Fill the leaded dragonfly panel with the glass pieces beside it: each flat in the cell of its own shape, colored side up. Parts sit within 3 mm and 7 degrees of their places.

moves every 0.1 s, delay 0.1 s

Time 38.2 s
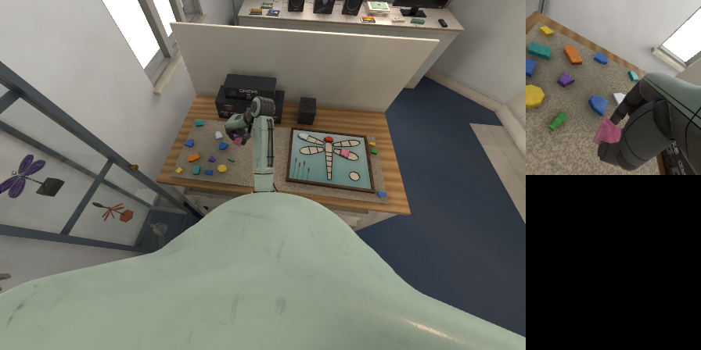C562 R473667385499600501414499550019t520529648i520582650m509553578r486551570e500650299

R568501497499520499500m500501498
R569500497500521499500r500500499
R569500498500521499500
R569500498499520499500
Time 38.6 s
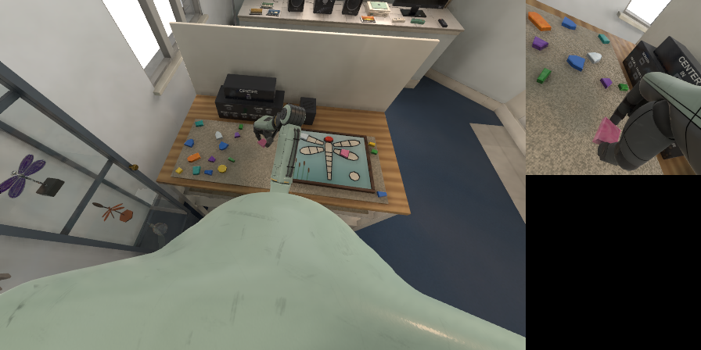C562 R499667384499600501431499572020t520530649i520582650m509554576r486552568e510653292

R569501498499520499500
R569501498500520499500
R568501497500520499500
R568502497500520499500
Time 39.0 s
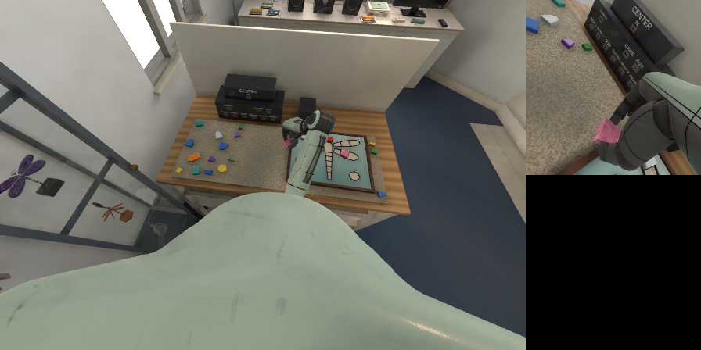C562 R533667383499600500459499591020t520530649i520582650m509554576r486551568e519653289

R564506498500519499500
R557509499500517499500
R539512499500512499500
R521511499500506498500
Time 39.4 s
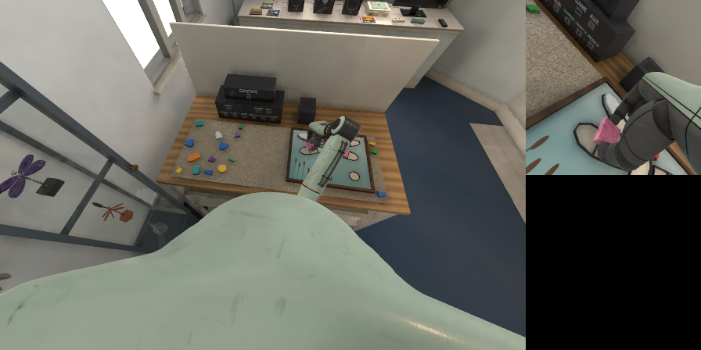C562 R557670382499600500482500598020t520530649i520582650m509554576r486551568e527651288

R508507500
R501502501500501499500
Rt501508499i501493499
R500500500t501505499i501495499m500499501r500500501
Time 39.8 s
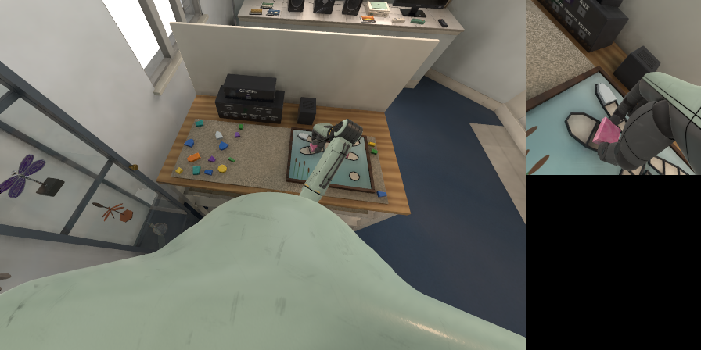C562 R563673382500600500488500599020t520530649i520582650m509554576r486551568e528651287

Rm500499503r500499502
R500503499m500499504r500499503
R500507498
R500508499
R500507500
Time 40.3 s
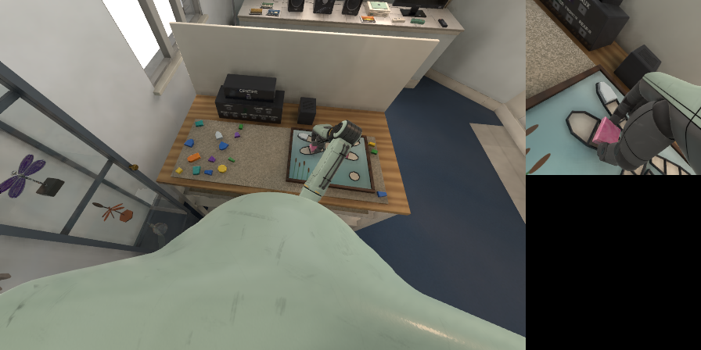C562 R563674382500600500488500599020t520529649i520583650m509553579r486550571e528652287

R500506500
R500505500
hold
R500502500t500504499i500496499m500500501r500500501
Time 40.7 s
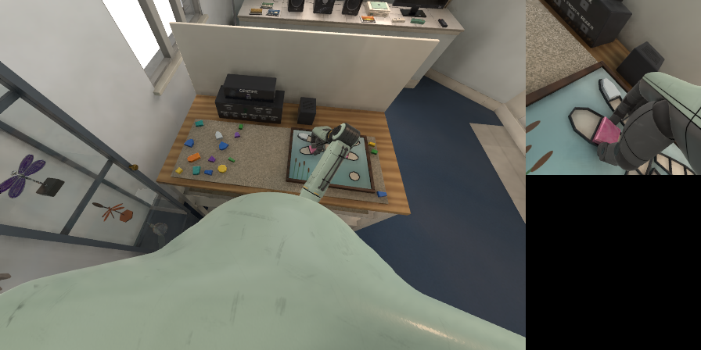C562 R563677382500600500488500599020t520529649i520583650m509553580r486550571e527652286

R500501499t500501500i500499500r500500501
R500500499t500499500i500501500m500500499r500500499
R500500500m500500499r500500499
Rt500499500i500501500
Rt500499500
Rt500497500i500503500
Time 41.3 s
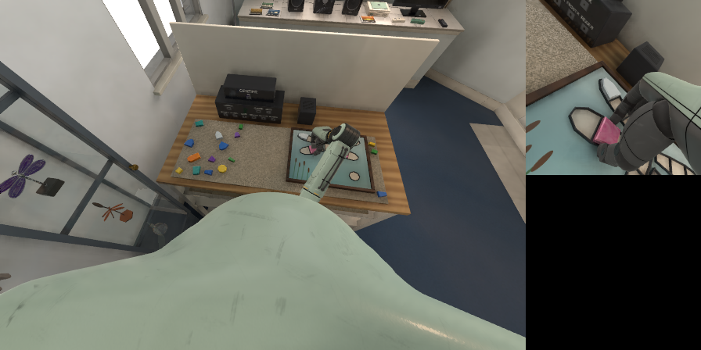C562 R563677382500600500488500599022t520528649i520584650m509553579r486550571e527652286

Rt500497500i500504500
hold
R500498500m500500502r500500502
R500491500m500499506r500499505
R499484500i500499500m499500507r500499506
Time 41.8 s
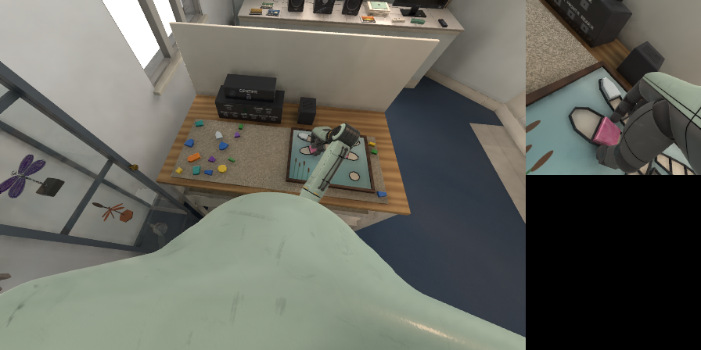C562 R563677382500600500488500599027t520525649i520588650m509553580r486550571e527652286

R492482501500498500500m499500506r500499506
R482484501500495500500t500498500i500501500m500500504r500499504
R463488503500491500500i500502500
R444491504500486500500m500500502
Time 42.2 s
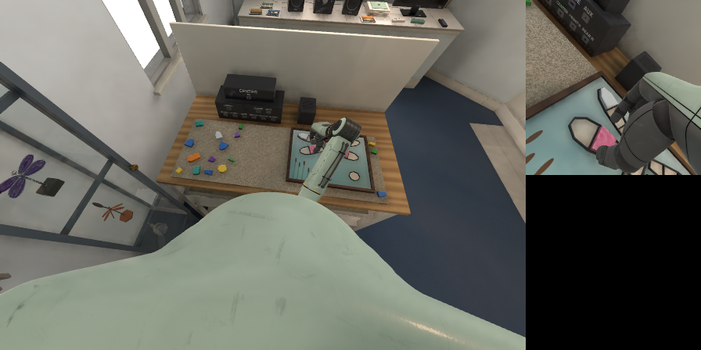C562 R559670382500600500485500599027t520524649i520588650m508552588r487549579e527651288

R434494505500483500500
R432497505500483501500
R432499505499483501500
R432499505499482501500
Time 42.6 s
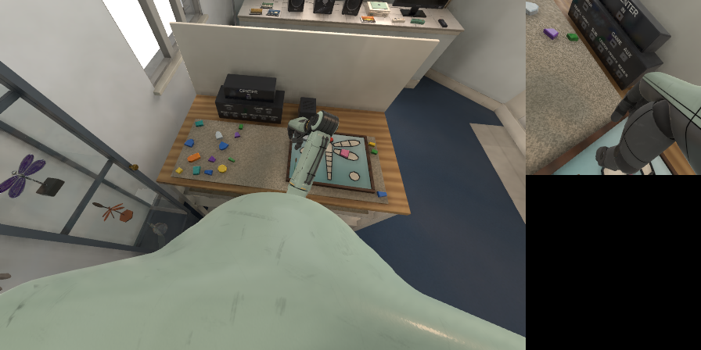C562 R532667384501600501462500593029t520523649i520590650m508552590r487548579e519653289

R431500506500482501500
R431500506500483501500
R431500505500483501500
R431500505500482501500
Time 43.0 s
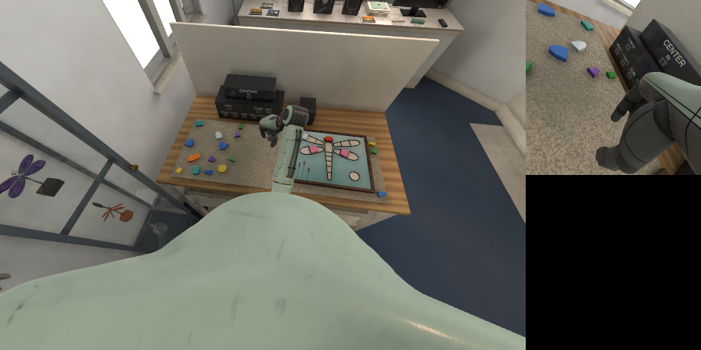C562 R501667386501600500439501579029t520523649i520590650m508552590r487548579e510653292

R431500506500482501500
R432501506500483501500
R436505505501484501500
R444509505501485501500
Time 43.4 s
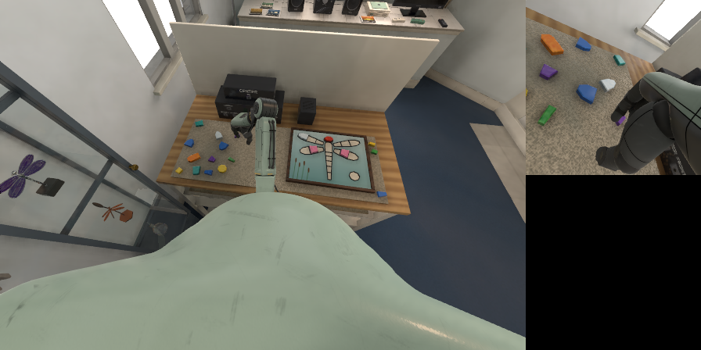C562 R475667388501600500422501563029t520523649i520590650m508552590r487548579e499650298

R462510503500490501500
R480510502500495501500
R493507501
hold
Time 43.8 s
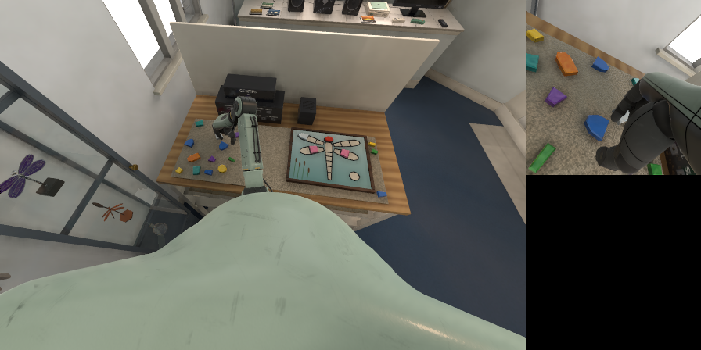C562 R454671389501600499412501547029t520523649i520590650m508552590r487548579e493647302

hold
hold
R493502500
R487506500500499501500
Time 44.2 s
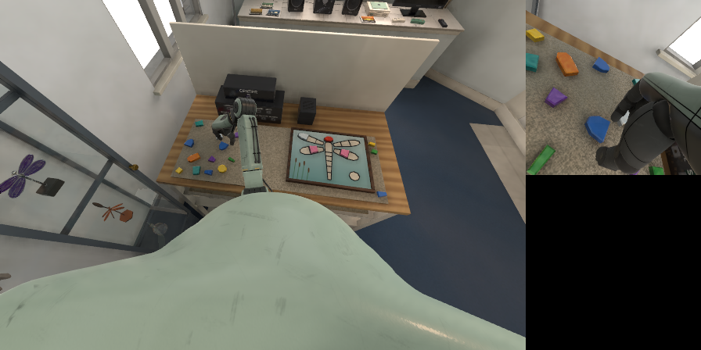C562 R453672389500600500412500547029t520523649i520590650m508552590r487548579e493648301

R487510500
R490513500
R494514499
R498513499t500502500i500497500
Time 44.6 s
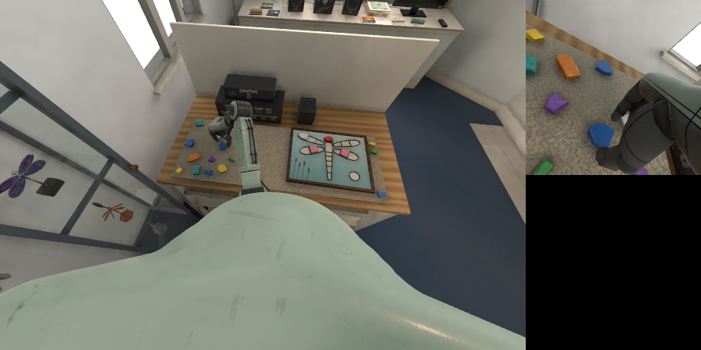C562 R448676389500600500411500546029t520523649i520590650m508552590r487548579e491648301

R500509500t500505500i500494500
R500506500t500509500i500491500
R500503500t500504500i500494500
Rt500499500
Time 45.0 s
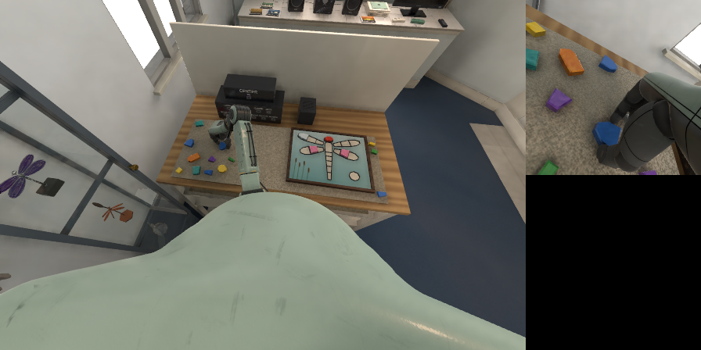C562 R447680389499600500411500546022t520527649i520585650m508552590r487548579e491649299

Rt500502499i501494498m500500499
Rt500507499i501491498m500500497r500500497
R501497500t500510498i501489497m500500496
R501491500t501510498i501491498m500500496r500500496
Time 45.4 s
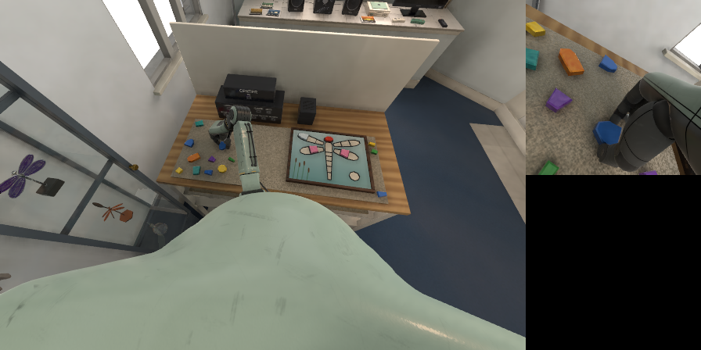C562 R447680389499600500411500546021t520528649i520582650m508552588r487548578e491649299

R500483500t501511498i501490498m500500496r500500497
R500478500t501507499i501494499m500500496r500500497
R500485500t500504500i500496500m500500496r500500497
R500495500m500500497r500501497
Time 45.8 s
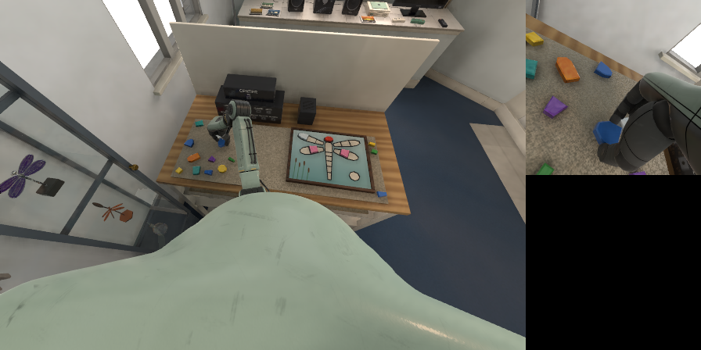C562 R447673389500600500411499546020t520528648i520582650m508552582r487549573e491648301

Rm500501498
Rt501505499m500501500r500501499
R501498500
R507493499500501500500
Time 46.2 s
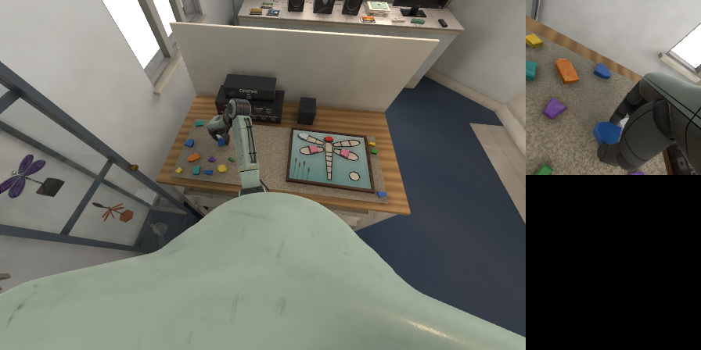C562 R447673389500600500411500546021t520528649i520583650m508553580r487550571e491647301

R517489499500504500500
R536488497500510500500
R554490495500515500500
R563495495500517500500t500505499r500500501
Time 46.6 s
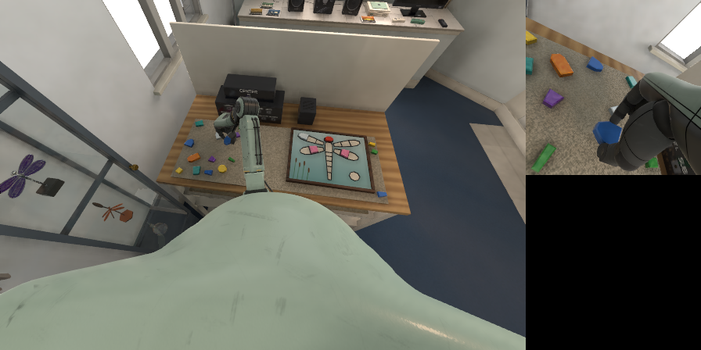C562 R456669389500600500415500552021t520528649i520583650m508553580r487550571e494649300

R566498495499518499500t500506499i501494499
R566500495499518499500t500507498i501492498m500500498r500501499
R566501494499518499500t500508498i501491498m500500497r500501497
R566500494499518499500t500509498i501491498
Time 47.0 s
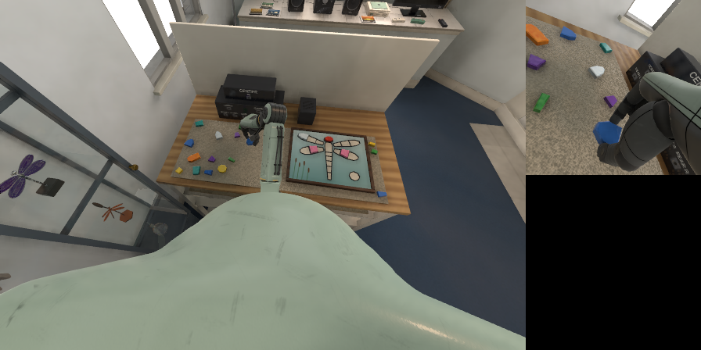C562 R488667386499600500435499576021t520528648i520582650m508553579r487550571e504653293

R566500494500518499500t501510498i502490498m500501498r500501498
R566500495500518499500
R566501495499518499500r500501499
R566502495500518499500i501490498m500500499
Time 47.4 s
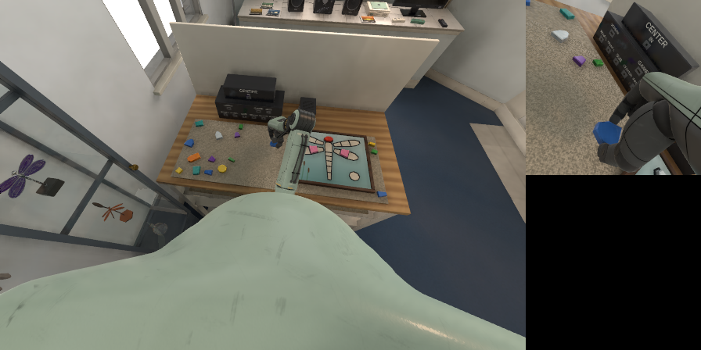C562 R517667384499600500458499591021t520528648i521582650m508554577r486552568e512654288

R566503495500518499500
R562506495499517499500
R554510496500514499500
R537511498500510499500
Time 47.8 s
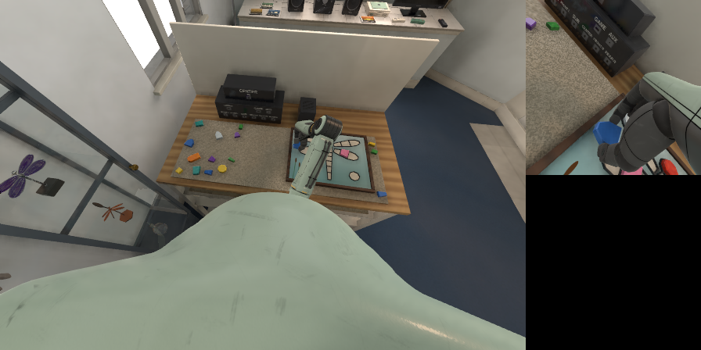C562 R542669382499600500480500598021t520528648i520582650m508554576r486552568e520654286

R519511499500506499500
R507507500
Rt501508499i501492498
Rt500505500i500495499
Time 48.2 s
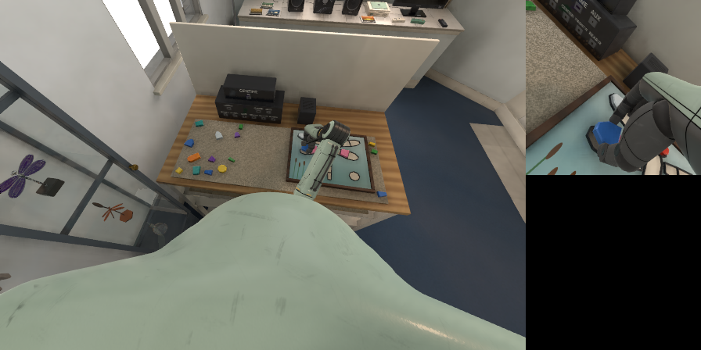C562 R552673381499600500490500599021t520528648i520582650m508554576r486552568e523654285

Rt500504500i500496499m500499502r500499502
R500500499m500499503
R500503499t501505499m500499504r500499503
R500506498r500499502
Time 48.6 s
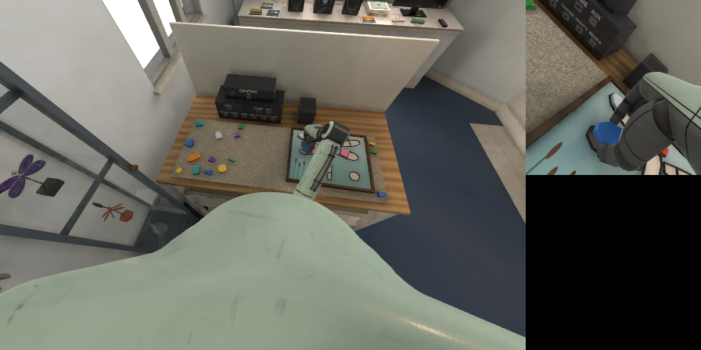C562 R552673381500600500490500599021t520527649i520582650m508553578r487551569e523654284

R500507499
R500507500
R500506500
R500505500
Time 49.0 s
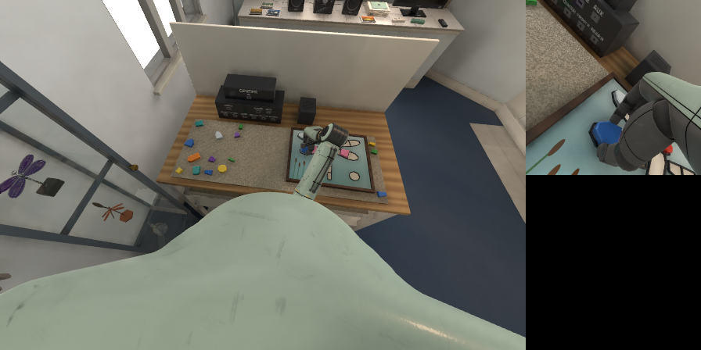C562 R552676381500600500490500599021t520528649i520583650m508553580r487550571e522655283

R500503500
Rt500503499i500497499
Rt500501500i500499500
R500500499t500499500i500501500
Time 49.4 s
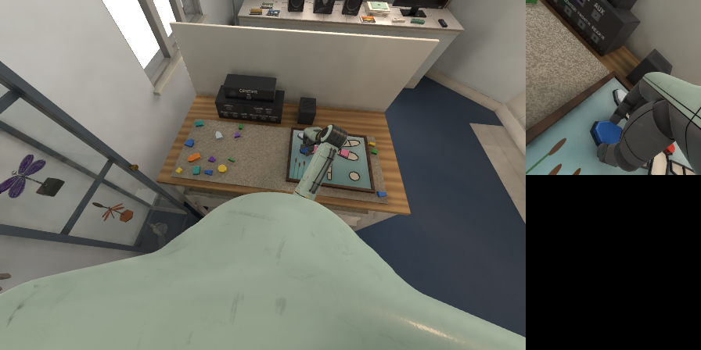C562 R553677381500600500490500599021t520527648i520583650m508553580r487550571e522655283

hold
R500500500t500499500
Rt500499500i500501500
Rt500497500i499503500
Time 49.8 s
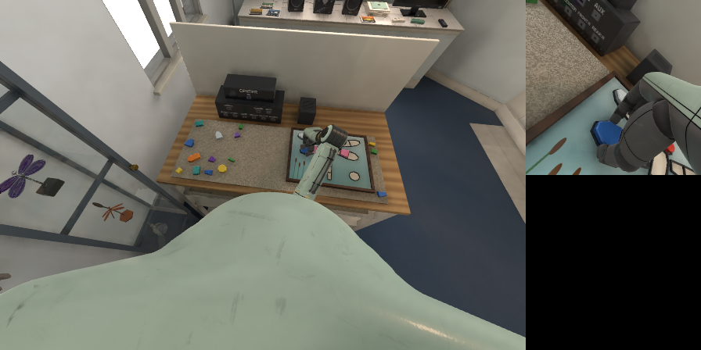C562 R553677381500600500490500599023t520526649i520585650m508553580r487550571e522655283

R500498500
R500491500t500499500i500502500
R499484500i500501500m500500504r500499504
R493483498500499500500m500500507r500499506
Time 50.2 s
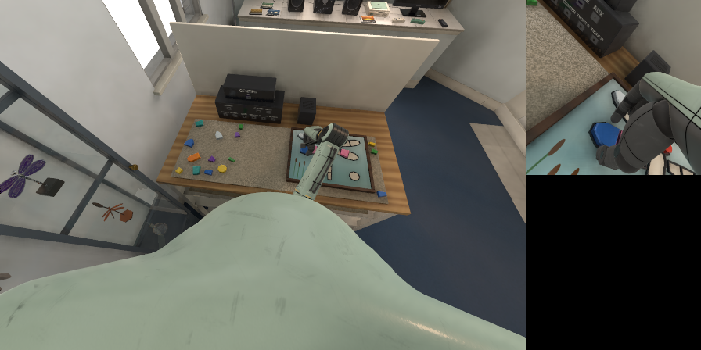C562 R552674381500600500490500599027t520524649i519588650m508553580r487550571e522655283

R484485495500498500500t500499500i500501500m500500507r500499506
R467488491500496500500t500498500i500502500m500500503r500499504
R451490486499493500500m500500502
R442494484499491500500m500500502r500500502
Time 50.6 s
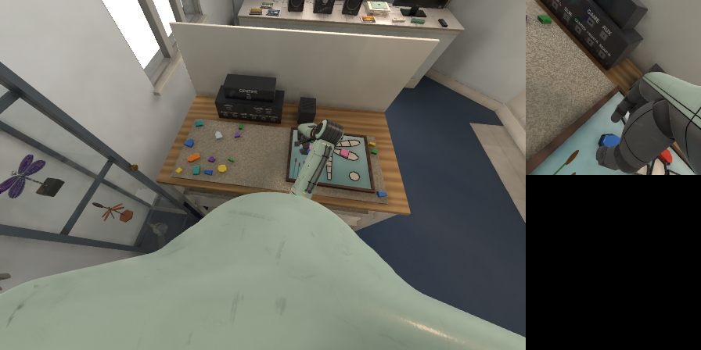C562 R541668377500600500485500599029t520523649i519589650m508552587r487548578e519655283

R439497483500491501500
R439499483500491501500
R439500483499491501500
R438500483499491501500
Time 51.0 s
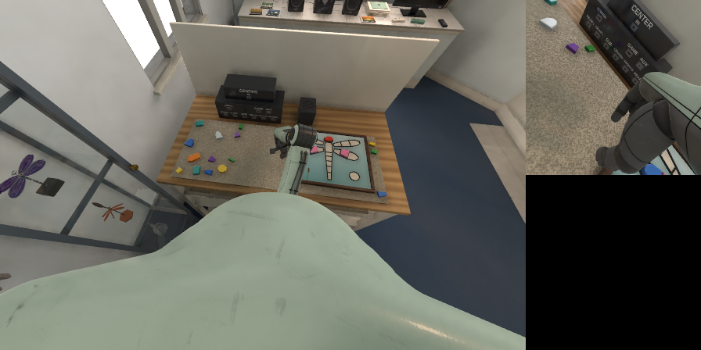C562 R515667370501600501472500596030t520523649i519590650m508552589r487549580e510659276

R438500483500491501500
R439500483500491501500
R439500483500491501500
R438500483499491501500
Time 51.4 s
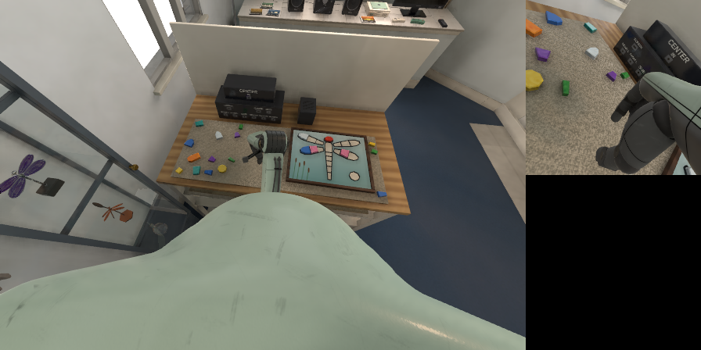C562 R492667363501600501461500592030t520523649i519590650m508552589r487549580e502662269

R439502483499491501500
R443506484500491501500
R450509486500492502500
R466511490500495502500
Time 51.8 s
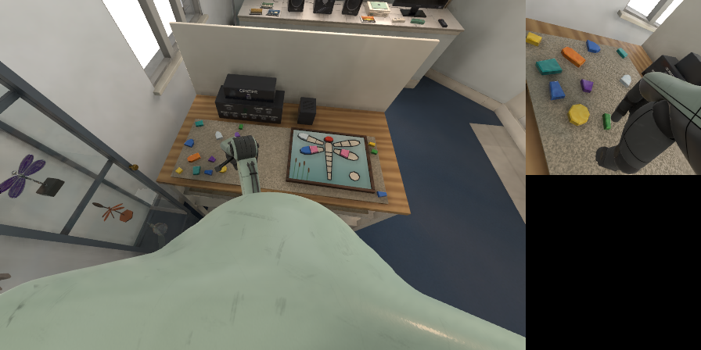C562 R463668355501600500448500585030t520523649i519590650m508552589r487549580e497662265

R482511495500497501500
R493507499
hold
hold
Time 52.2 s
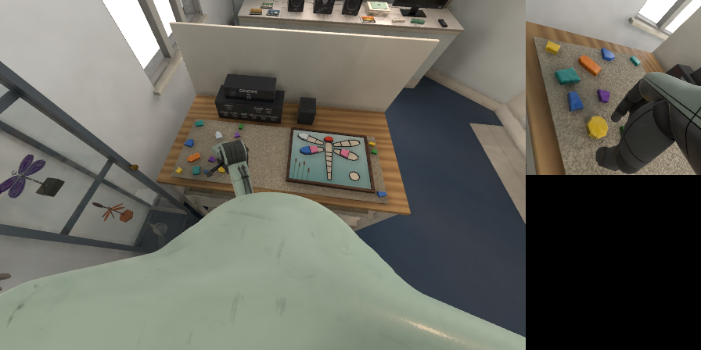C562 R455672353501600500445500583030t520523649i519590650m508552589r487549580e496663262

hold
R494503503500499500500
R488506505500498500500
R487509506500498500500
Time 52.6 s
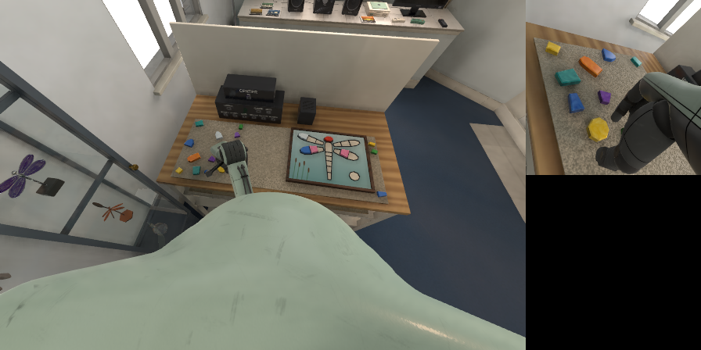C562 R453673354500600500444500583030t520523649i519590650m508552589r487549580e496663263

R490512505500498500500
R495514502
R499513500t500502500i500497500
R500510500t500505500i501494500
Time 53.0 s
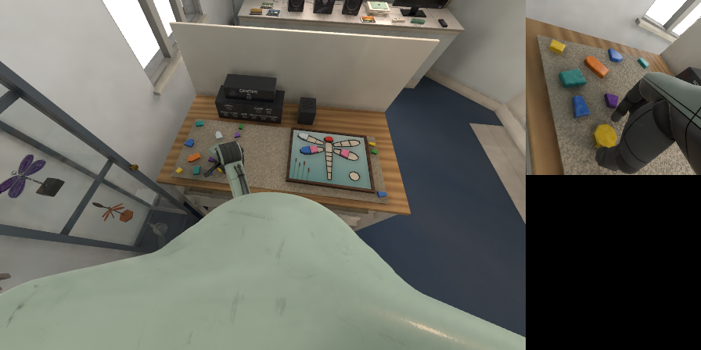C562 R450678355501600500442501581030t520523649i519590650m508552589r487549580e495663263

R500506500t500509500i501491500
Rt499504500i500494500
Rt499498500i500494500
Rt500501500i500495499
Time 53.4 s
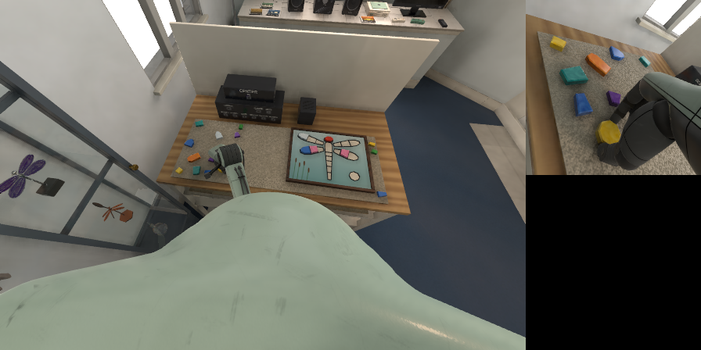C562 R450680355500600500442500581022t519528649i520585651m508552589r487549580e496663261

Rt501507499i501492498m500500498r500500497
R501498499t501511498i502489497m500500496r500500496
R501492500
R500483500t501511498i502489498m500500496r500500497
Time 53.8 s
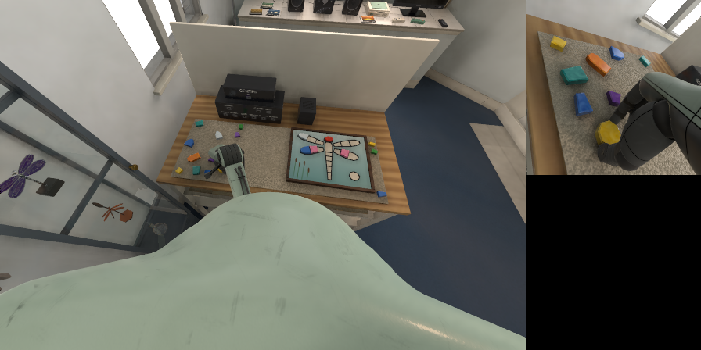C562 R450680355500600500442500581020t519528649i520582650m508552587r487549577e496663261

R500478500i501490498m500500496r500500497
R500484500m500500496r500500497
Rm500500496r500501497
Rm500500496r500501497
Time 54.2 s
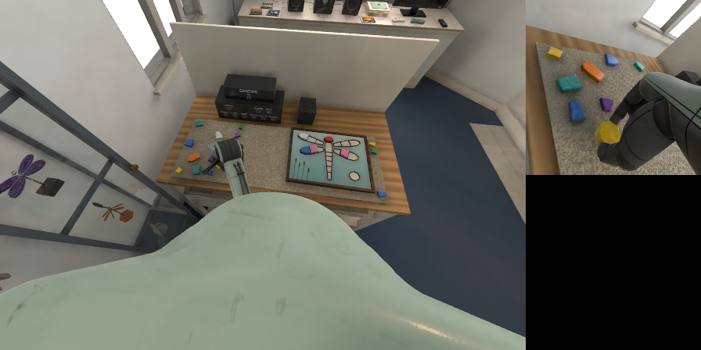C562 R450673355500600500442500581020t519528649i520582650m508553581r487549573e494662265

hold
R501499500m500501497r500501497
R508494500500502500500
R518488499500504500500
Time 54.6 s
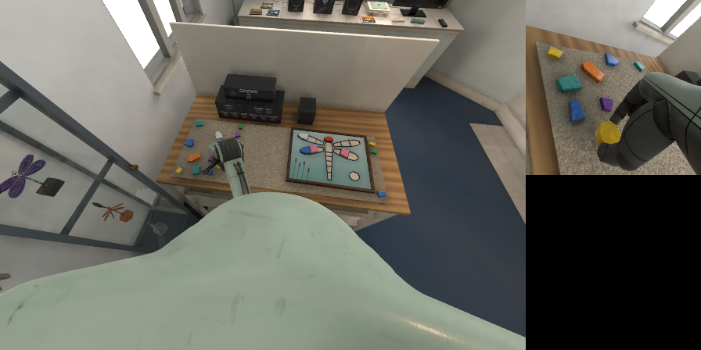C562 R451672355500600500442500582021t519528649i520582650m508553577r487550569e494662265

R538487497500508500500m500501499r500501498
R556490496500512500500
R565495495500514500500
R568498495500515500500
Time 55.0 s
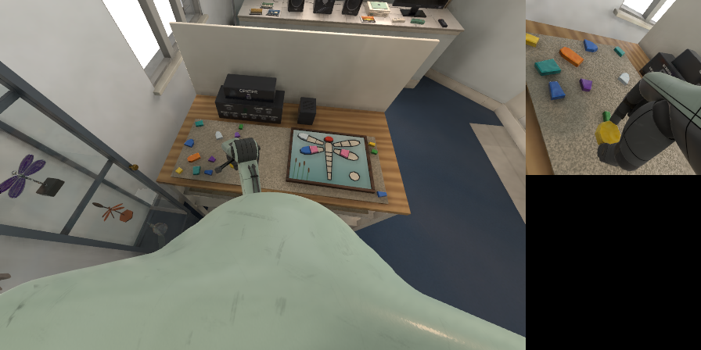C562 R470667354500600501454499589021t519528649i520582650m508554576r487551567e498663263

R569500495499515499500
R568500495499515499500
R568501495500515499500
R569501495500515498500
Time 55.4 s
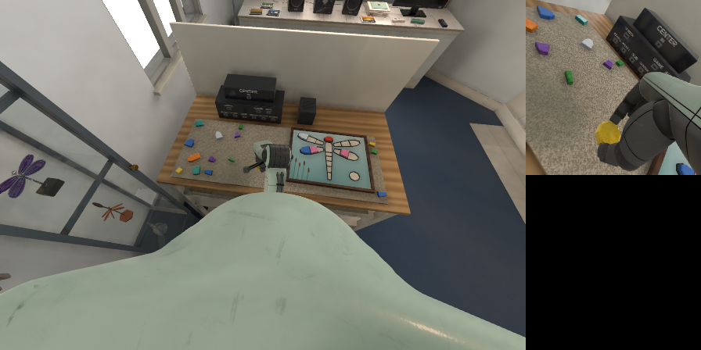C562 R496667352499600500473499596021t519528649i520582650m508554576r487551567e502664257

R570500496499515498500
R570500496499515499500
R569501496499515499500
R569501495500515498500
